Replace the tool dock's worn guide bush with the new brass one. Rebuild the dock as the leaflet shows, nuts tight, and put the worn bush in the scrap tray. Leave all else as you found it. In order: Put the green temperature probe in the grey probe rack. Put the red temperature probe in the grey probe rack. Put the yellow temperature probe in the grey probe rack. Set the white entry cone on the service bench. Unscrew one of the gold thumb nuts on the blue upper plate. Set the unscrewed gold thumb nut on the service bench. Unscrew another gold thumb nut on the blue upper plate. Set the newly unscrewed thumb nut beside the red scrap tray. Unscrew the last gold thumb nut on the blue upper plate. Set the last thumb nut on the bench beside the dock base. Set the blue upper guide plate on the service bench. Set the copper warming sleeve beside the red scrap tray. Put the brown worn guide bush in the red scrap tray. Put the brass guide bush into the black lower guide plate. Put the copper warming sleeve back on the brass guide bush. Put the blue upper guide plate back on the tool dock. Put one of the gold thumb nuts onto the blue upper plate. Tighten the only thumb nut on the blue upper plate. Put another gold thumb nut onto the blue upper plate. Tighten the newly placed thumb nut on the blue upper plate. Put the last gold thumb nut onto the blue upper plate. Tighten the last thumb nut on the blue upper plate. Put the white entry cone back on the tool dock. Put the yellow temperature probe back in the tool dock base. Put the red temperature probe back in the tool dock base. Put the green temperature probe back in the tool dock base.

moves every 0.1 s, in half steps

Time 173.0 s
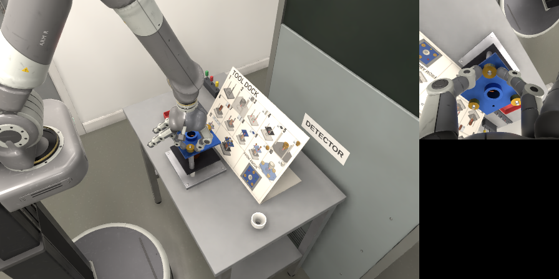C549 R481696417500600500404500529026t500474676i530623658m500524679r470626656e438542394

R499488501500608500500i500501500m500505499r500499501
R499492501500610500500m500504499
R500496500500610500500m500501500
R500500500500610500500t500499500i500502498e482502539
R500500500500610500500
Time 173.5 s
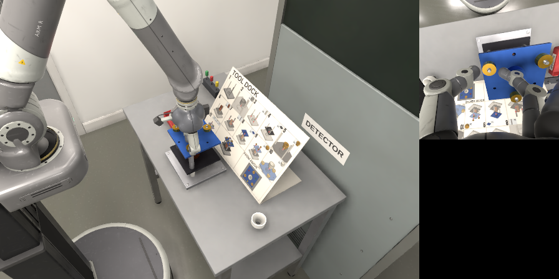C549 R481695418500600500480500598033t500471676i530624657m500528678r470625656e432541402

R500500500500610500500
R500500500500610500500
R500500500500608500500
R500500500499608501500
R499500499499610501500e480510543
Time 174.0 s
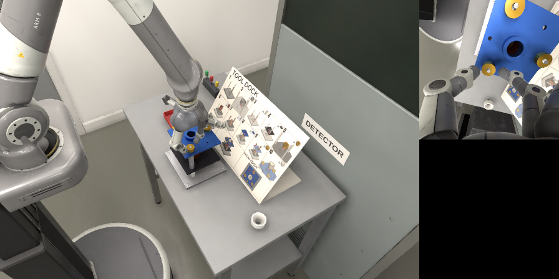C549 R481695418500600500576500565033t500470676i530624657m500528679r470625657e428542411

R500500500500610500500
R500500500500608500500
R499500499500608500500
R500500500499610499500e477516549
R499500499499610499500
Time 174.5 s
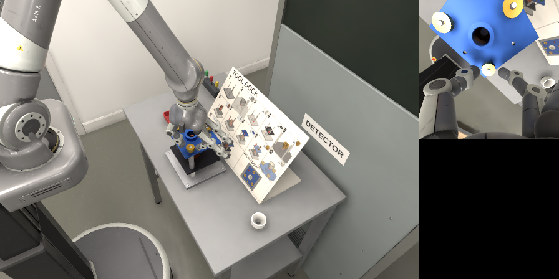C549 R481695418500600500594500465033t500470676i530624657m500527679r470625657e423546423

R500500500500608500500
R500502500500608500500e477528552
R500500500500610500500
R499500501500608500500
R500500500500608500500
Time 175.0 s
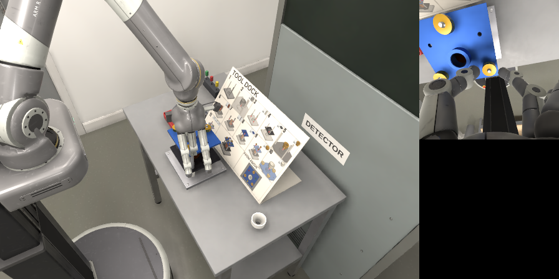C549 R480695418500600500515500401033t500470676i530624657m500527679r470625657e416553437

R501502499500610500500
R500502500500610500500e471550557
R499500499499608499500
R500500500497610500500
R500500500500610500500
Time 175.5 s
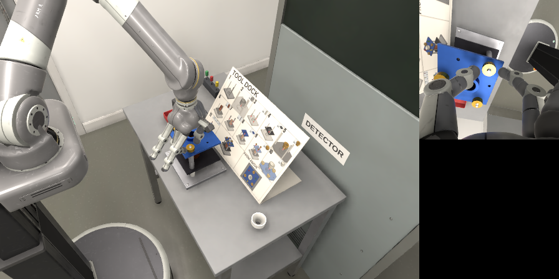C549 R480695418500600500427500431033t500470676i530624657m500527679r470625657e409567452

R500502500500608500500
R499506499500608500500
R500512500500610500500
R500514500500610500500
R501514501500602500500
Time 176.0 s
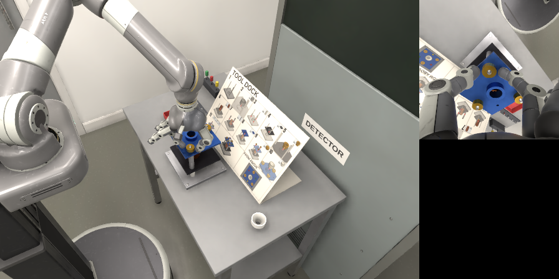C549 R480697418500600500408500539033t500470676i530624657m500527679r470625657e404584463

R500508500500562500500
R499502499500520500500
hold
hold
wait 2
R500502500
